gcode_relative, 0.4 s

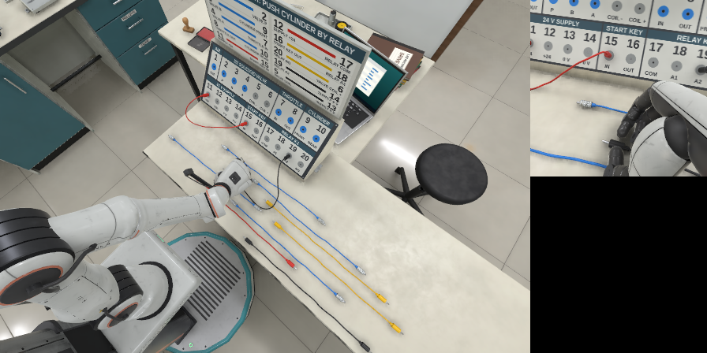R 529 101 7, 2 49 -87, 99 -12 -4, 7, tips 25 47 155, 25 88 157, 9 62 105, -14 57 93, -30 56 84. Base. Camera 382 -278 892, 24 26 -93, 64 -76 -5

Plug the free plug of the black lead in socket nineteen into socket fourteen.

G91 G1 X-0.1 Y0.3 Z-4.5 A0.0 B0.0 C0.0 S6.8
